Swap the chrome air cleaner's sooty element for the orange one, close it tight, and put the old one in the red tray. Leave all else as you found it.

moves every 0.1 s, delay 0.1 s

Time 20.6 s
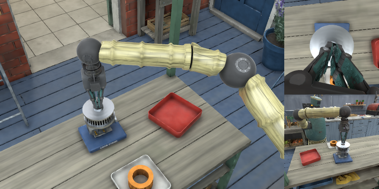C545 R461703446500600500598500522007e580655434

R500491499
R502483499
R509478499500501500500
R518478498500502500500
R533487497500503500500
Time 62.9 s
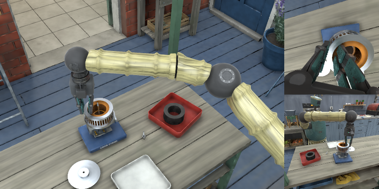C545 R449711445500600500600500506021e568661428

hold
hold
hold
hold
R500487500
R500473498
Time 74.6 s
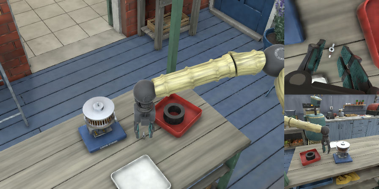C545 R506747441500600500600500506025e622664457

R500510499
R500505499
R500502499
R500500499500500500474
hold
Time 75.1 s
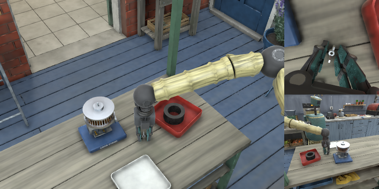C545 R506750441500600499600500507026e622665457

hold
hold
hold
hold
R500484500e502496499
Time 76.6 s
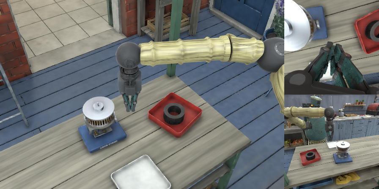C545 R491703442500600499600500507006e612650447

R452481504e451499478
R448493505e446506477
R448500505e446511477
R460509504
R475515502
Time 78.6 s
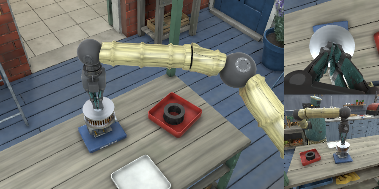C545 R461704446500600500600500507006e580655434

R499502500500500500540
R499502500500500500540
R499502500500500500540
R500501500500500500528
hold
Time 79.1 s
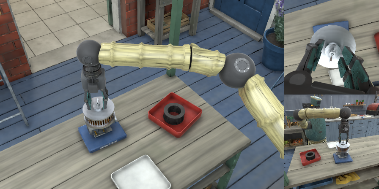C545 R460705446500600499600500507050e580655434

hold
R503498508
R509496523e507504507
R515496529e512504510
R518498522e516501511
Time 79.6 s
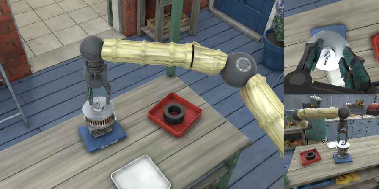C545 R464704454500600499600500507050e583656436

R519498508
R520499497
R518499486
R513499474
R506499465e509492500
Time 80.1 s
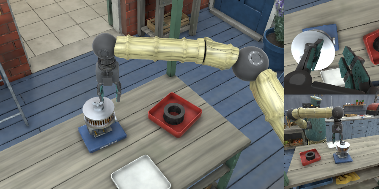C545 R473704452499600500600501507050e592654440

R500499460e501494497
R493500468e494496494
R487500480e486499492
R482500490e481503491
R479500500500500500500
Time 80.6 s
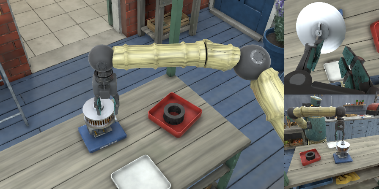C545 R469704437500600500600500507049e589651437

R481500512
R487501526
R494501535
R499501539
R506500532e503508507
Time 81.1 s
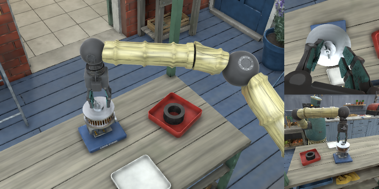C545 R463704450500600499600500507050e582655435

R513500520
R519500509
R521499499
R518499487
R513499473
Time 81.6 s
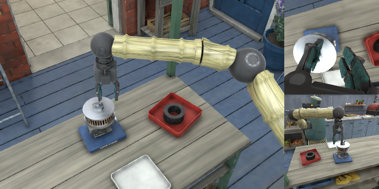C545 R471704455500600500600500507050e589655440

R507499464e509493501
R501499461e502495498
R493500468e494496494
R486500479
R481500490
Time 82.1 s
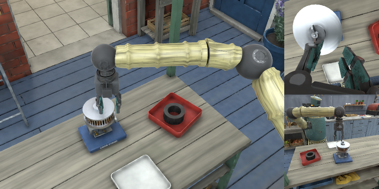C545 R471704437500600500600500507050e591650438

R480500501
R482500513
R487500526
R493501534
R499501539e496512505
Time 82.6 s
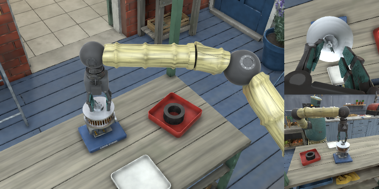C545 R463704446500600500600500507050e582654435

R506500532e503509508
R514500520
R519499508
R521499499
R518499487
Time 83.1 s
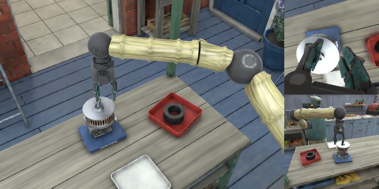C545 R470704455500600500600500507050e589655440

R513499473
R507499464e509493500
R501499460e502495497
R494500468e494496494
R486500479e486499492
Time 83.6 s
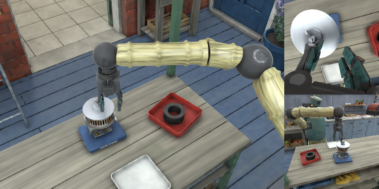C545 R473704439500600500600500506050e593651439

R481500490
R479500501
R482500513
R487501526
R493501535
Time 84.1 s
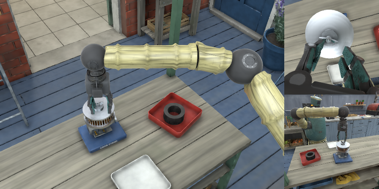C545 R464704440500600500600500507049e585652435

R499500539
R506500532e504508507
R514500520e513504511
R519500509
R521499499
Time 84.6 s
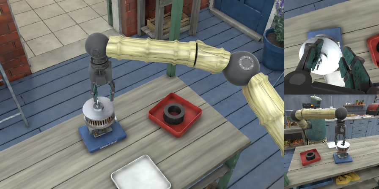C545 R468704456500600500600500507050e587656439

R518499486
R513499473
R507499464
R501499461e502494497
R493499468e494498495
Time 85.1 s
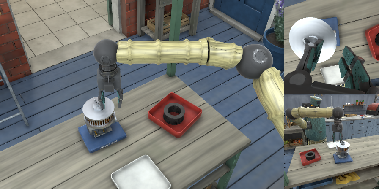C545 R474704444500600500600500507050e594651440

R486501480e486500492
R481501490e481503491
R480500500
R479500512
R480500526
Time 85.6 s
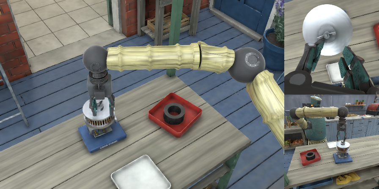C545 R466704438500600500600500507049e587652436

R485501526500488500500
R494501514500468500500e493514503
R499501502501454501500e499513507
R501501500501449501500
R500502499500451500500
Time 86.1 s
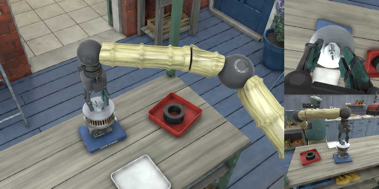C545 R461705446500600500584500554050e580658435

R500501499500468500500
hold
hold
R500500500500500500500
hold
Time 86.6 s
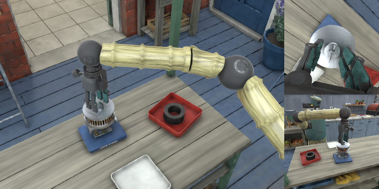C545 R461705445500600500558500582050e580660436

R500500500500500500460
R500499500500500500460
R500499500500500500460
R500500499500500500469
hold
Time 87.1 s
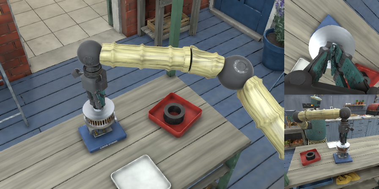C545 R461705446500600500557500582009e580660436

hold
R500499500500503500500e499503502
R500499500500520500500e499500500
R500499500500539500500
R500499499500548500500
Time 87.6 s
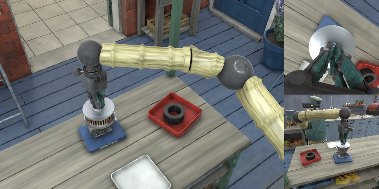C545 R461705446500600500573500569006e580660437

R500499499500551500500e500490495
R500499499500551500500
R500499500500550500500e499491495
R500499500500544500500
R500499500500537500500
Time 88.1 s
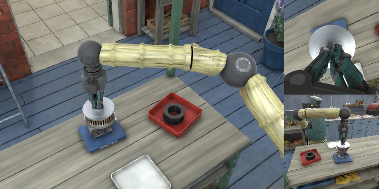C545 R461705446500600500598500482006e580654434

R500499499500534500500
R499499499500534500500e499495495
R499499499500534500500
R499499499500533500500
R499499499500534500500
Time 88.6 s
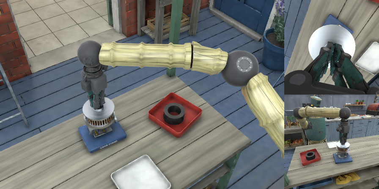C545 R461705446500600500569500428006e580651431

R499499499500533500500e499494496
R499499499500522500500
R500499500499510500500
hold
hold
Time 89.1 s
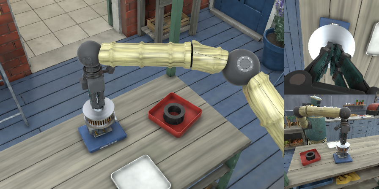C545 R461705446500600500539500408006e580648429

hold
R499499499500503500540
R499499499500503500540
R499498499500502500540
hold
R501499500
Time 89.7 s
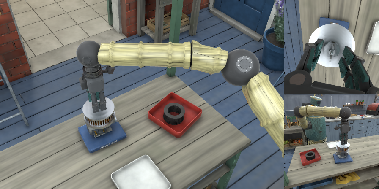C545 R460705445500600501538500407050e579648429

R501488500
R500473500500500500540
R500459499500500500540
R500453499500500500540e496489487
R500458499500500500527e495492488
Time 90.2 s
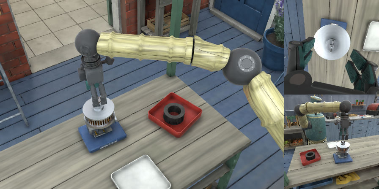C545 R461689445500600500537500407091e578643424

R500467500
R500481500
hold
hold
hold
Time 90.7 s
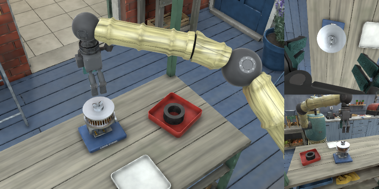C545 R461680446500600500537500407112e577641421

hold
hold
hold
hold
hold
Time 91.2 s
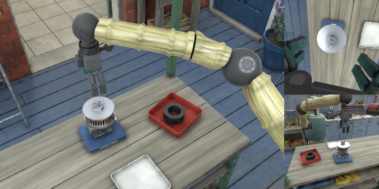C545 R461680446500600500537500407112e577641421

hold
hold
hold
hold
hold
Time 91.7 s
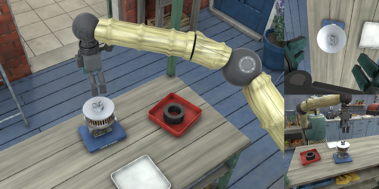C545 R461680446500600500537500407112e577641421

done
